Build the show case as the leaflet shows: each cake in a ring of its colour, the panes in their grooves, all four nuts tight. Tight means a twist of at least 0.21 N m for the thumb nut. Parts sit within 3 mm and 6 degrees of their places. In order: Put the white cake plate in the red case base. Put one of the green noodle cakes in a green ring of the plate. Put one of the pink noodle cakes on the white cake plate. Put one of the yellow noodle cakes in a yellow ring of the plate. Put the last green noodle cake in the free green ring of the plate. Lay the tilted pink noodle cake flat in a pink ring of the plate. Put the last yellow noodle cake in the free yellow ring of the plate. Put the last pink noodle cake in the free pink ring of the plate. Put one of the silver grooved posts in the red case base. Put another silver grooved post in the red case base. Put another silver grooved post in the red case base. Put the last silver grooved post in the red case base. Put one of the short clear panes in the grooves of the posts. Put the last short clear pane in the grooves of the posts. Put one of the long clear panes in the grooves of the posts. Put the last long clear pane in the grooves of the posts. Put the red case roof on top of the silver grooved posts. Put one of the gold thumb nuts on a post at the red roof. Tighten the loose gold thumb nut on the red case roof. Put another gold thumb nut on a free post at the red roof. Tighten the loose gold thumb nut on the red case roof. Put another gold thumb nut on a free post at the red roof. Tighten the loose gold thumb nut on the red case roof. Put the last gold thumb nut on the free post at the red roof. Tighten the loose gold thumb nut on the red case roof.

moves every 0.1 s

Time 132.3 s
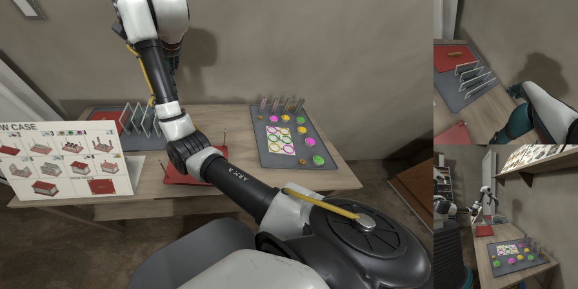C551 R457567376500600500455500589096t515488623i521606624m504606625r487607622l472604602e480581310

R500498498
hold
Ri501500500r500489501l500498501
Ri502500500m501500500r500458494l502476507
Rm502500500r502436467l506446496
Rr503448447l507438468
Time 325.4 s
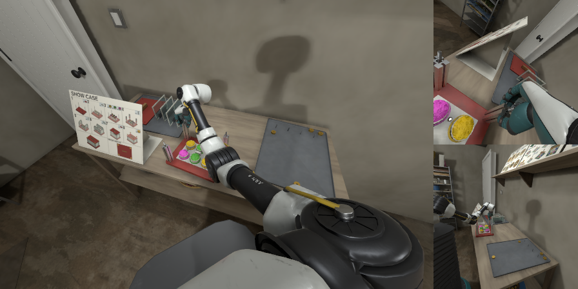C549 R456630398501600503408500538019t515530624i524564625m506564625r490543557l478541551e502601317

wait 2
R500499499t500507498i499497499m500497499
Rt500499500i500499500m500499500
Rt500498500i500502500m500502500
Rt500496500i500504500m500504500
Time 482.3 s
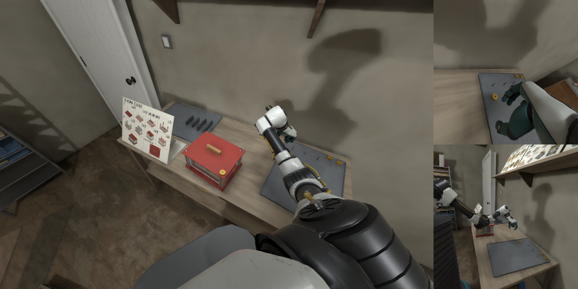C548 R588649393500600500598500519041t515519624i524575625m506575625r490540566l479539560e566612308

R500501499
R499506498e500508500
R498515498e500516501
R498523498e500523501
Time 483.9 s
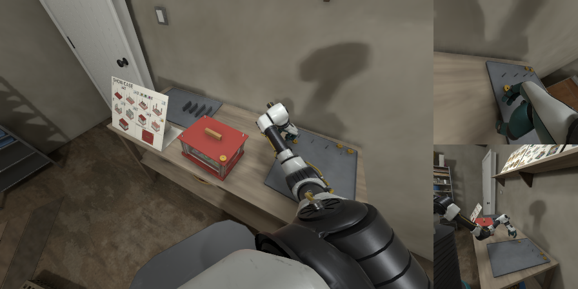C549 R589648390500600500598500518041t515519624i524575625m506575625r490540566l479539560e569612305

hold
R516498502
R533496506
R547492507
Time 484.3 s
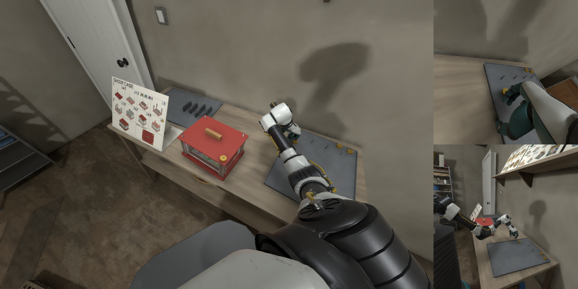C549 R594648391500600499598500519042t515519624i524575625m506575625r490540566l479539560e572610306

R548492506501501500500
R538497504
R523503502
R509504500
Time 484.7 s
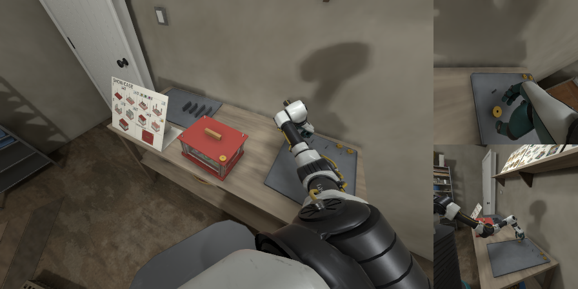C549 R611647394500600500598500518042t515519624i524575625m506575625r490540566l479539560e576604308

hold
hold
hold
R500508498t500501500i500501500
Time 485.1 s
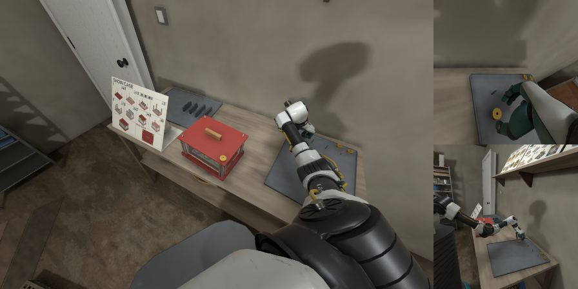C549 R612648394500600500598500518042t515519624i524575625m506575625r490540566l479539560e576604308

R500517498t501505500i500498500m500498500r500500499l500500499
R500522498t500503500i500497500m500497500r500500501l501500500
R500519500t500503500i500499500m500498500r500501500
R500511499t500499500i500498500r500500501l500500501
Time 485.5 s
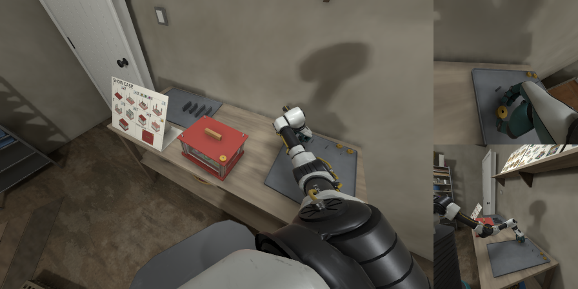C549 R612656394500600500598500518036t515522624i524573625m506573625r490540566l479539559e573606308

R499503499t500503500i500499500m500499500r500500499l500500499
Rt501506499i500497500m500497499r500500497l500500498
Rt501507499l501500497
Ri500498500m500497499r500500497
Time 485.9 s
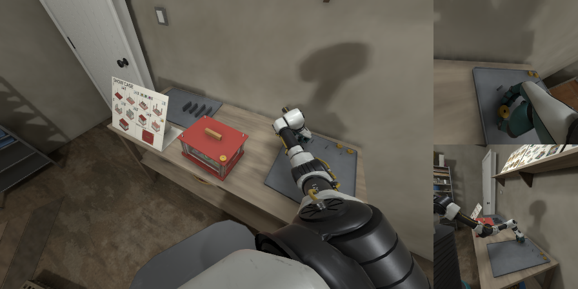C549 R613657394500600500598500518030t516526623i524571625m506570624r490540564l479539558e573606309

Rt500504500i500498500m500498500r500500497l501500497
Ri500498500m500498500r500500497
R499498499t500502500i500497500m500498500r500500497l500500498
Rt500503500m500498500r500501497l500501498
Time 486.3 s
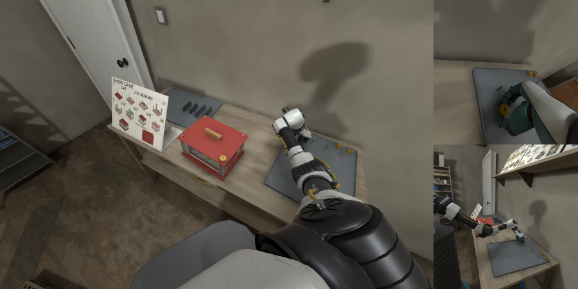C549 R612657394500600500598500518024t516530624i524569625m506568624r490540560l479539555e572606309

Ri500497500m500497500
Rt500503500
Rt500504499i500497500m500496500r499501499l500501499
hold
Rt500502500i500499500m500499500r500500499
Rt500499500i500501500m500501500r501499500l500499501
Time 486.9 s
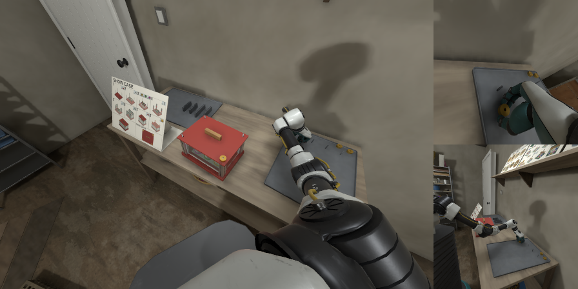C549 R613657394500600500598500518023t516530624i524567625m506568625r490541558l479541553e572606309

Rt500497500i500503500m500503500
Rt500495500i500506500m500505500
Rt500490500i500509500m500508500r500500502l500500502
Rt500488500i500509500l500500503
Rt500489500i500507500r499501504l500500503
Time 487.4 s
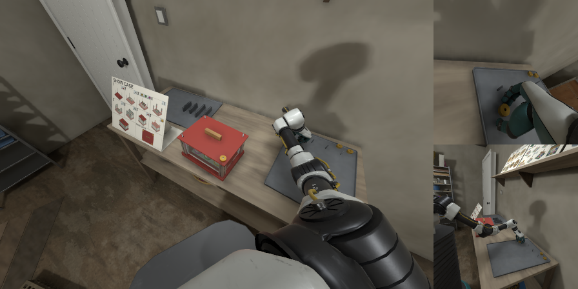C549 R612657394500600500598500518039t516521624i524576625m506575625r491540560l478540555e572606309

R500498498t499496500i499505500m501502500r499500504l500500503
R500491498t500501500m501502500
R500480498i500501500r500500502l500500502
R499471499i500496500m500499500r500500502
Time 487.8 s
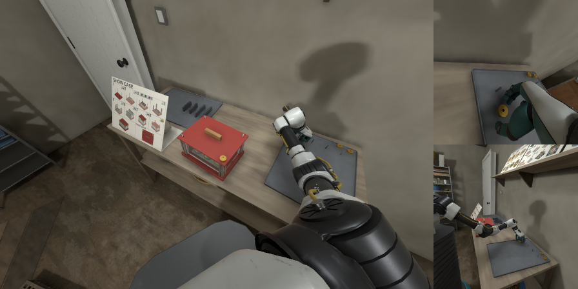C549 R613655394500600500598500518046t515517624i523580625m507577625r490540563l478540558e574605308

R499468498r500500502l501500501
R499479498i500496500
R499495497r500500501l501499501
R499504497
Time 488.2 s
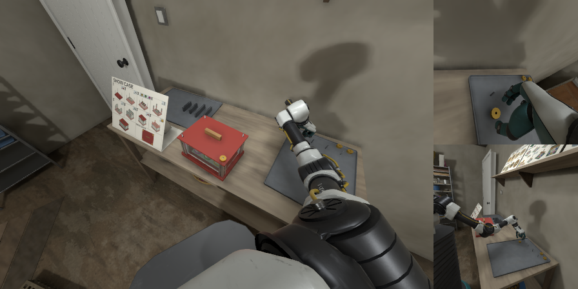C549 R612646394500600500598500518042t515518624i523576625m507576625r490540565l479539559e577603308

hold
hold
R499498499
hold
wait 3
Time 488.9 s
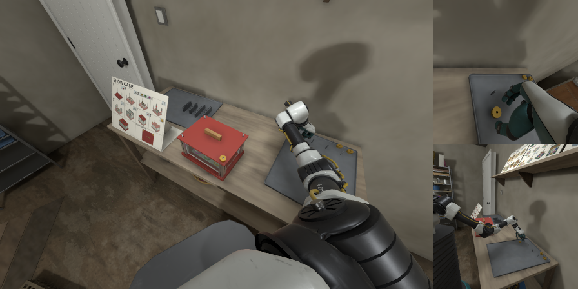C549 R612648394500600500598500518042t515518624i523575625m507576625r490540566l479539560e577604308

R501508500t500501500i500499500
R503518501t500505500i500497500m500497500r500500498l500501498
R502523500500500501500t500501500i500499500m500499500r500499500l500500499
R500520499t500505500i500497500m500497500r500500499l500500499
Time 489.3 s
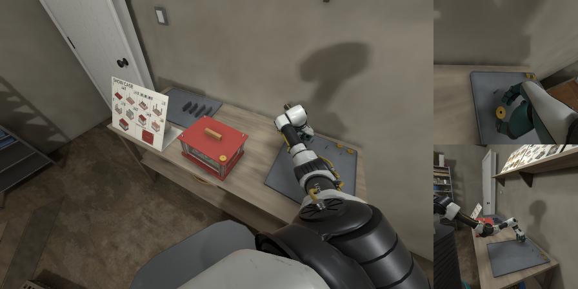C549 R613654394499600500598501518038t515521624i523573625m506574625r490540565l479539559e574605309

R499511498t500501500i500499500m500499500r500500501l500500501
Rt500505499i500497499m500497499r500501499l500500499
R499500498t499499500i501500500m500499500r500500501l500500501
Rt499503500i500496500m500496500
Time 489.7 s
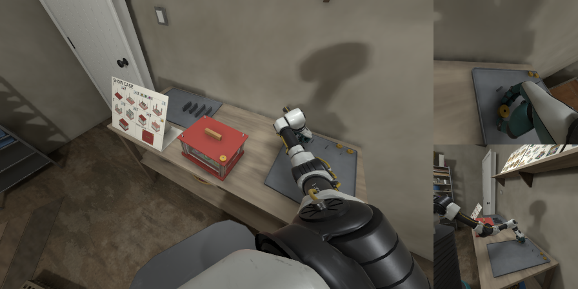C549 R613657394500600500598500518033t515524624i524571625m506571625r490540565l478539559e573606309

Rm500496501
Ri500496500
Rt500503500i500495500m500495500
Ri500496500m500495500
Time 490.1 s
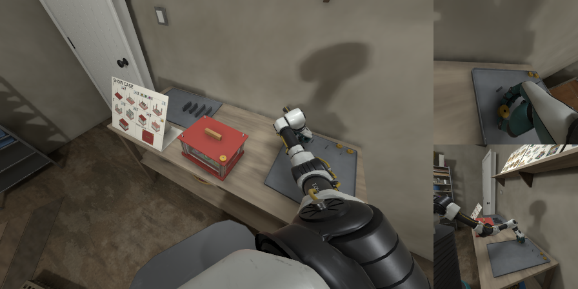C549 R613657395500600500598500518025t515526624i524567625m506566625r490540566l478539560e573606309

Rt500503500i500496500m500495500
Rt500498500i500495500m499500500
Ri500495500m500501500
R499493498t501500500i500501500m500499500
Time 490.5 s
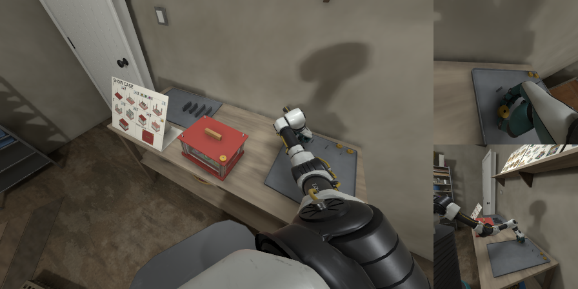C549 R614657395500600500598500518025t515525624i524564626m506565625r490540566l478539560e573606309

R499481498t501506499i500499499m500497499r500500499l501500499
R496469499500498500500t501508499i499499499m500496499r500500497l501500497
R489465499500494499500t500505499m500498499
R475468500500489500500t500503500m500499500r500500497l500500497
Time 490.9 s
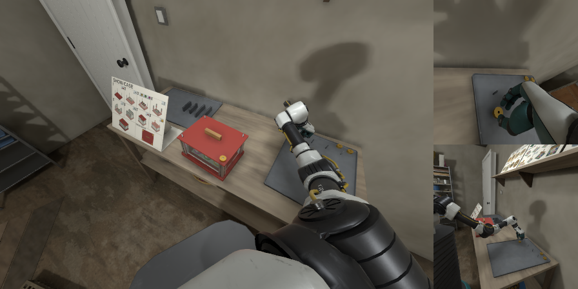C549 R610646394500600500597500523016t516531623i523563625m506562624r490540563l479539557e577604307

R460472503500485500500t499501501i501498501m500497501r500500503l500500502
R449477505499483500500i501498501r500500503l500500503
R445481505499482500500t500502501i501497501m500496501
R444483505499483500500t500504500i500494500m500495500
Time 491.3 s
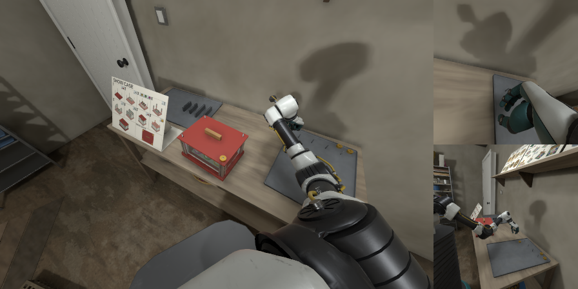C549 R590637397500600500589500546012t515533624i524560626m506559626r490540566l479539559e576607306

R443484505499483500500t500504500i500494500m500494500
R443485505500483500500t500505500i500493500m500494500
R445486505500483500500t500504500i500494499m500495499
R445486504500482501500t500504500
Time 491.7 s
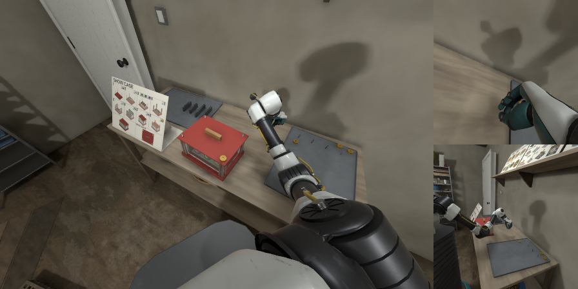C549 R570633399501600499577500564000t515538624i524553626m506552626r490540566l479539560e563612308

R445485503500482501500t500504500m500498500
R445484502500482501500t500504500
R446485502500482500500t500503499i499499500m500499500
R446485503500481500500t500507497i499496499m500496498r500501498l500500498
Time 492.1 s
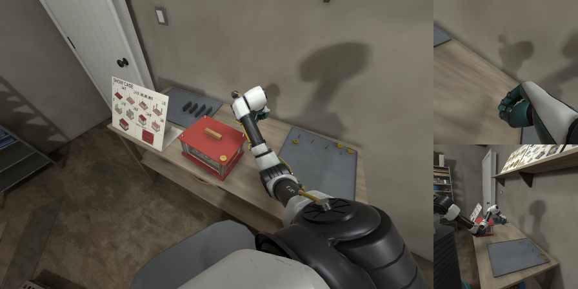C549 R547627401501600499558500581000t515541625i524551625m506551626r490540566l479539560e548615311

R446486503500481501500t500507497r500500497l501500497
R447486503500481501500i499496499
R447486503500481501500r500500497l501500497
R447486503501481501500r500500497
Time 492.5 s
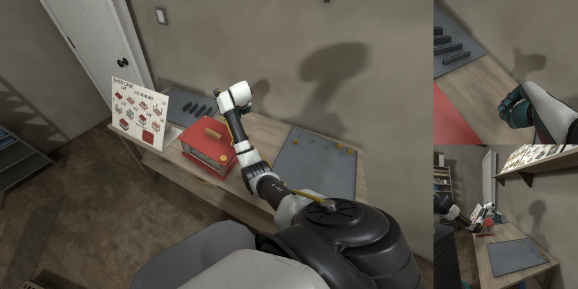C549 R523621403500600499531501595000t515542624i524550625m507550625r490540562l479539556e533615313

R447486503501481501500r500500497l500500498
R446485503501481500500r500500497l500500498
R446485504500481500500l500501498
R446486504500481501500r500501498
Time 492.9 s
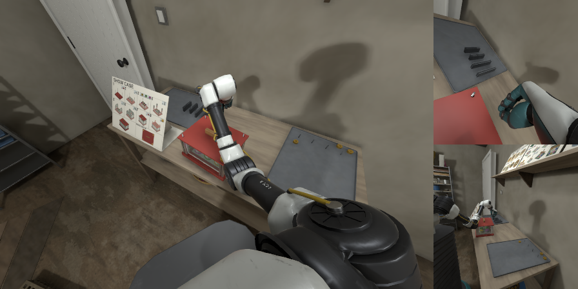C549 R500616405500600499503501600000t515542624i524550625m507550625r491540559l479540553e517611315

R448488504501481501500l500501499
R456494504501484500500r499501499l500501499
R469502503501489500500r499501499
R482506502500494500500r499501499
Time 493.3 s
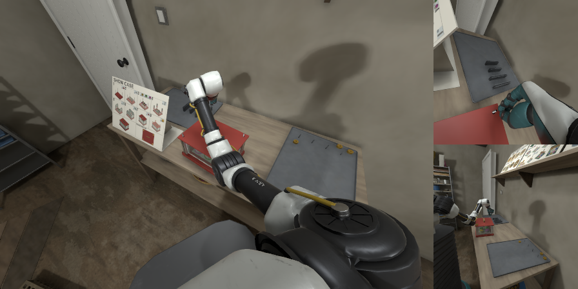C549 R485615407500600500483500599000t515542624i524550625m507550625r490541558l478541552e508605316

Rr500501499
hold
R500498498501500501500r500501500
hold
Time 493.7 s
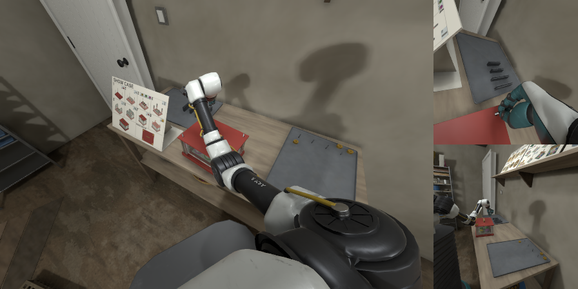C549 R483616407500600500482500598000t515542624i524550625m507550625r490542557l478541552e507605316

hold
hold
R515498497500505500500
R532498496500510499500
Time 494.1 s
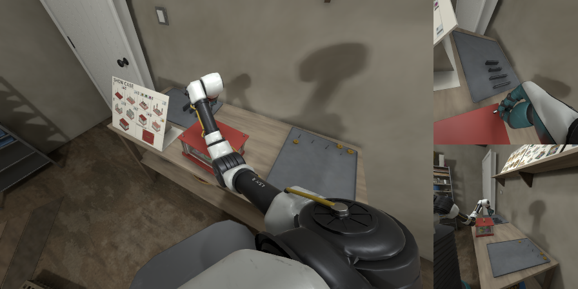C549 R488616407500600500487500599000t515542624i524550625m507550625r490542557l478541552e508606315

R546499495499515499500t500503499i500500499m500500499r500499502l500500501
R551502495499517499500t500498500i500504500m500505500r500499505
R553505494499518498500t500485501i501514501m501519502r500499504l500499504
R553507493499518498500t500494501i500507501m500508501r500497504
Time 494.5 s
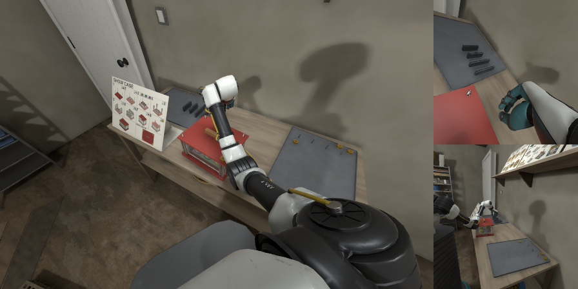C549 R508618405501600499511501599010t515535624i524558626m507561626r490541562l478540555e519611315

R553508493499519498500t500485500i500516500m499515500r500498504
R554510494499519498500t500486500i499516500m499512499l500500502
R554510495499519498500
R553510495500519499500r500501501l500500502
